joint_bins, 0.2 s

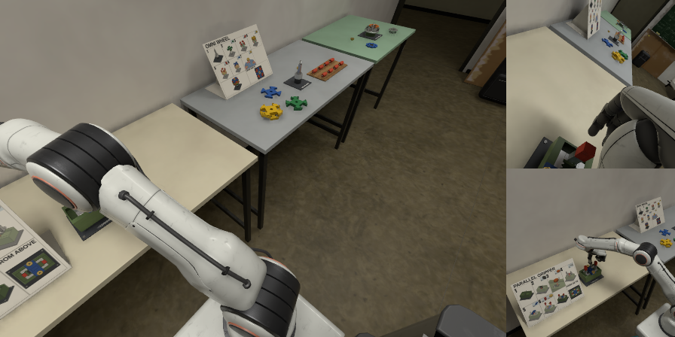R joints -18 44 67 -66 101 87, 720 73 137, 1 0 -100, -3 -100 0, 40, tips 21 24 177, 21 109 178, 9 62 104, -14 57 93, -31 56 83. Torso joints 511. Base. Camera -5 98 756, 45 -50 -74, -74 -67 0

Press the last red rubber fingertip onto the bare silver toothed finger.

128 128 128 128 128 128 74 128 128 128 128 128 128 128 128 128 128 128 129 128 128 128 128 128 128 128
